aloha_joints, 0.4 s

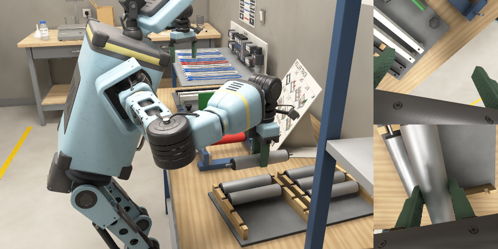R joints 138 92 -105 120 -86 100 28, 350 -472 160, 0 -1 -100, -1 -100 1, 35. L joints 125 69 -74 123 109 -110 -11, 370 328 264, 0 0 -100, -93 -36 0, 110. Torso joints 442. Base. Camera -108 -1299 682, 26 88 -41, 96 -29 -2
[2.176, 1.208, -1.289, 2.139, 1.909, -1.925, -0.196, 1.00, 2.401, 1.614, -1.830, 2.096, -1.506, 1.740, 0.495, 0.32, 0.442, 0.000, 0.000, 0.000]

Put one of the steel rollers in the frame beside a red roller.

[2.151, 1.209, -1.278, 2.140, 1.900, -1.923, -0.198, 1.00, 2.445, 1.397, -1.911, 2.238, -1.421, 1.633, 0.864, 0.24, 0.444, 0.000, 0.000, 0.000]
